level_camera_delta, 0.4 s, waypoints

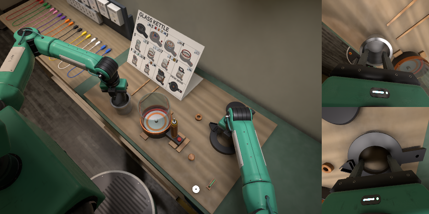R 250 889 355, 0 100 1, 71 0 -70, 72. L -246 809 539, 0 100 0, 100 0 -8, 40. Base. Camera 916, -5 86 51, 100 6 0

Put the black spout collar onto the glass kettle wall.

R499494501500500500508 L500500500 B500500500
